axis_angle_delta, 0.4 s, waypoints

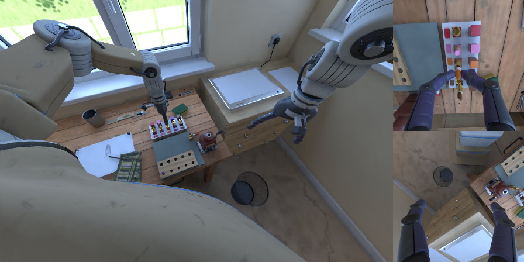R 390 -123 298, 0 0 -100, 0 100 0, 126, tips 0 -74 146, 0 74 147. L 421 344 105, 0 0 -100, 73 69 0, 8, tips 0 11 146, 0 -13 146. Base. Camera 84 28 670, 50 20 -84, 37 -93 0

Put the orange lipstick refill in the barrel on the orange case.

right position: 0.0 0.0 0.0; rotation: 0.77 -0.63 -0.07 0.1
left position: 0.0 0.0 -0.3; rotation: 0.48 -0.87 0.07 0.2; gripper: 0.0; thumb: 0.0 -0.5 -0.2; index: 0.0 0.8 -0.3
base: 0.0 0.0 0.0
